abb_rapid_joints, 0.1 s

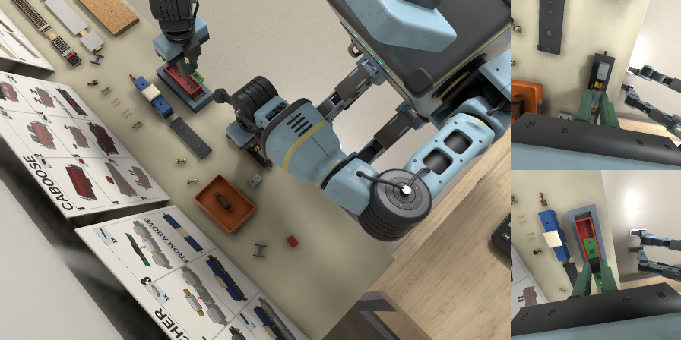R joints 138 44 -90 102 -77 98 -40, 509 -217 117, 0 0 -100, -99 -16 -1, 17. L joints 134 14 -97 97 101 -80 1, 474 -11 39, 1 -8 -100, -99 -15 0, 15. Torso joints 330. Camera 681 310 888, -19 -28 -94, -83 56 1
T_ROB_R: MoveAbsJ [137.9,44.2,-89.7,102.2,-76.6,98.1,-40.1], vmax, fine, tool0;
T_ROB_R: g_MoveTo 17.0;
T_ROB_L: MoveAbsJ [134.4,14.1,-96.8,97.5,101.2,-80.3,1.0], vmax, fine, tool0;
T_ROB_L: g_MoveTo 14.8;
Set_torso [330.2];

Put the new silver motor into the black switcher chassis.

T_ROB_R: g_MoveTo 0.0;
T_ROB_L: MoveAbsJ [134.4,14.3,-97.0,97.8,101.2,-80.5,1.1], vmax, fine, tool0;
T_ROB_L: g_MoveTo 0.0;
